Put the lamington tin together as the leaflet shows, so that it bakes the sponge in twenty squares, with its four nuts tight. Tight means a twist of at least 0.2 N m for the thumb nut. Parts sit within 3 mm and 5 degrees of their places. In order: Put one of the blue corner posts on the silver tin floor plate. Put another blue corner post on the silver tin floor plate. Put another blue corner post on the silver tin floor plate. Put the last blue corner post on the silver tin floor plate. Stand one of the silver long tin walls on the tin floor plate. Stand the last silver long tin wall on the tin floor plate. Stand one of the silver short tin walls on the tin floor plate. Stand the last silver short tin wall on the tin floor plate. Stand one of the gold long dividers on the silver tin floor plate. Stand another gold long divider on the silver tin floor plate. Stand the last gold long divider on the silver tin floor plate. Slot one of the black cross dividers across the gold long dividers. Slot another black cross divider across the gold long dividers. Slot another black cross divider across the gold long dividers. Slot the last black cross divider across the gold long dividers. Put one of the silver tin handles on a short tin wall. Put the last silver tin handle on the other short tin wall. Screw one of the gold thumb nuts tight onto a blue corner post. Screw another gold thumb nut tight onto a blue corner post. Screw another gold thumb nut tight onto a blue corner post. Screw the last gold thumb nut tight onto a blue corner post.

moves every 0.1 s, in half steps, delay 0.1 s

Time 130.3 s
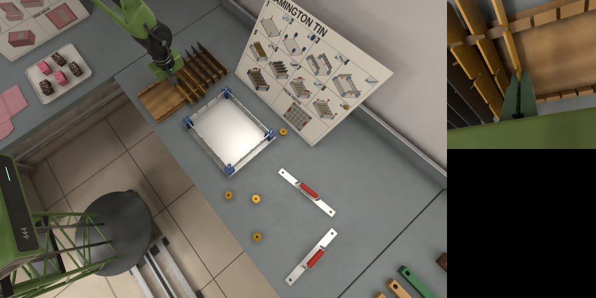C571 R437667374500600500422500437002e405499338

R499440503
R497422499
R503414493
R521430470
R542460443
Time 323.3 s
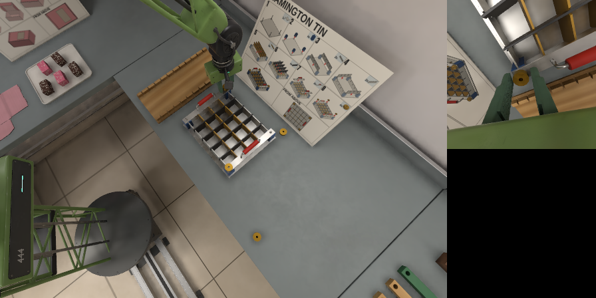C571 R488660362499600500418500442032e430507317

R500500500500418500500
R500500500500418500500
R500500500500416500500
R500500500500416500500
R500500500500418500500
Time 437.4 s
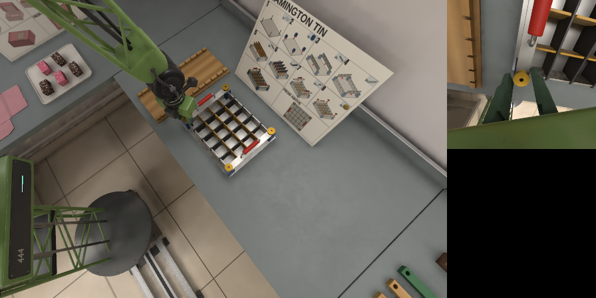C571 R452660331500600499597500475031e420488308

R500500500501418502500
R500500500501418502500
R500500500500416500500
R500500500500416500500
R500500500500418500500
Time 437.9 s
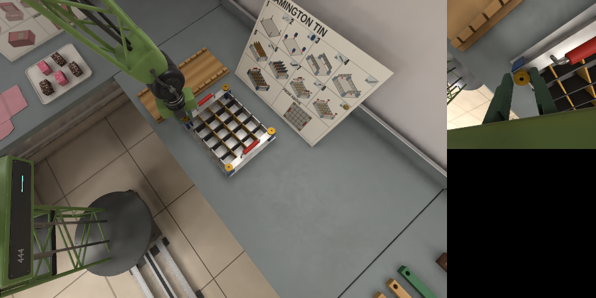C571 R452660331500600500591500542031e420488307

R500500500500418500500
R500500500500418500500
R500500500500418500500
R500500500500418500500
R500500500500416500500
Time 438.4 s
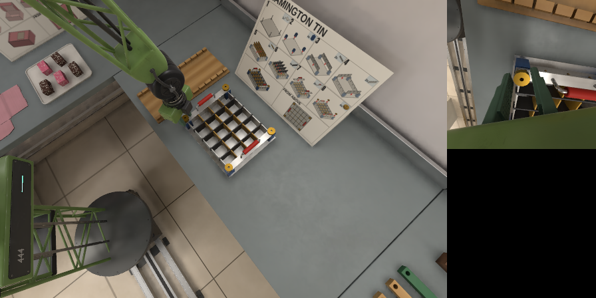C571 R452660331500600500536500593031e420488307

R500500500500416500500
R500500500500418500500
R500500500500418500500
R500500500500418500500
R500500500500418500500
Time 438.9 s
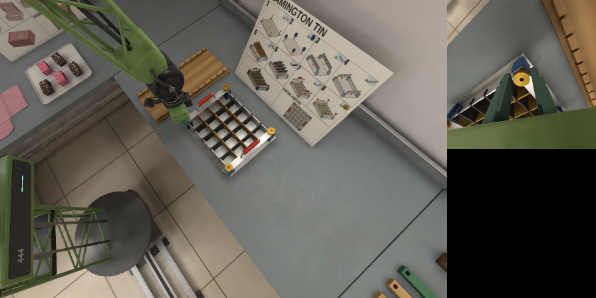C571 R452660331500600500454500589031e420488307

R500500500500416500500
R500500500500416500500
R500500500500418500500
R500500500500418500500
R500500500500418500500
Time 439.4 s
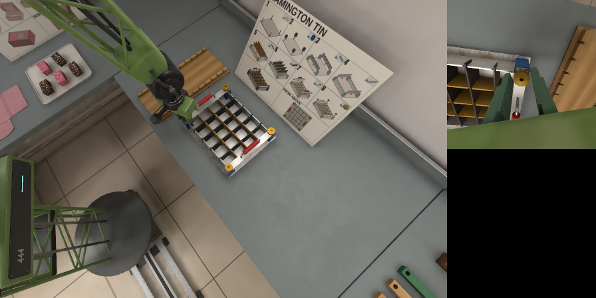C571 R452660331500600500405500531031e420488307

R500500500500418500500
R500500500500416500500
R501500502500416500500
R501500502500418500500
R500500500500418500500
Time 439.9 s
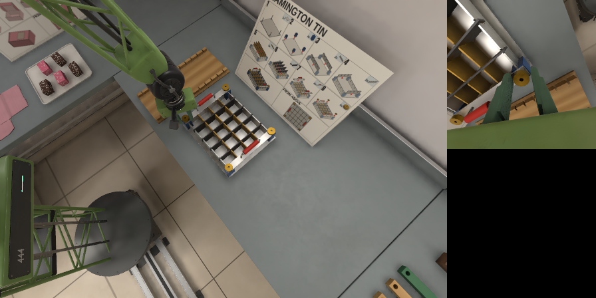C571 R452660332500600500410500456031e420489307

R500500500500418500500
R500500500500416500500
R500500500500416500500
R500500500500418500500
R500500500500418500500
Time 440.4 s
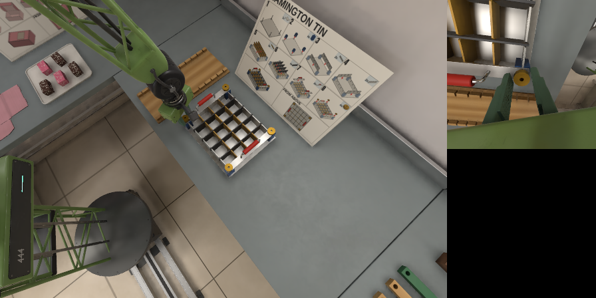C571 R452660332499600500459500409031e420489307

R500500500500418500500
R500500500502424499500
R500500500502434499500
R500500500500456500500
hold
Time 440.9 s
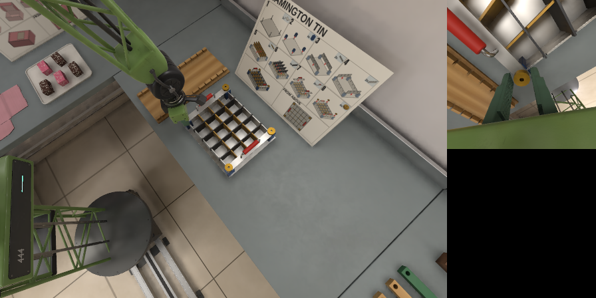C571 R452660331500600500533500405031e420489307

R500500500500496500500
hold
hold
R500500500500500500483
hold
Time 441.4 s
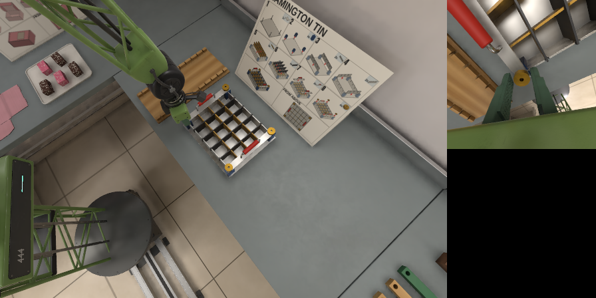C571 R452660331500600500537500407031e420489307

hold
hold
hold
hold
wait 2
R500500500500526500500
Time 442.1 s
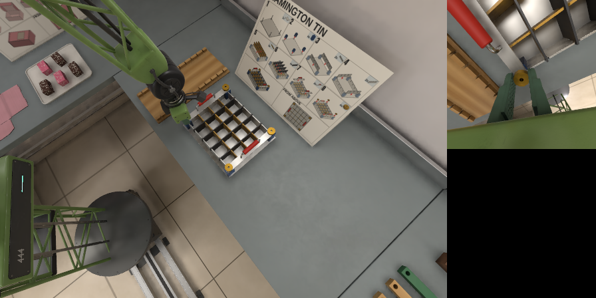C571 R452660331500600500537500407023e420489307

R500500500500552500500
R500500500500568500500
R500500500500576500500
R500500500500582500500
R500500500500582500500
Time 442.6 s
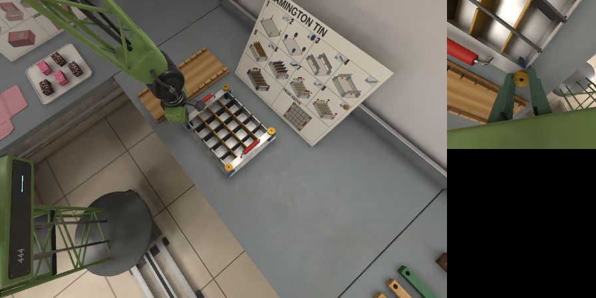C571 R452660331500600500491500400023e420489307

R500500500500582500500
R500500500500580500500
R500500500500580500500
R500500500500582500500
R500500500500582500500
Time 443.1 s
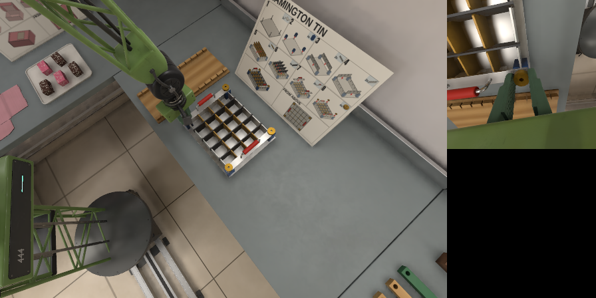C571 R452660332500600500425500434023e420489307

R500500500500582500500
R500500500500582500500
R500500500500580500500
R500500500500580500500
R500498500500582500500
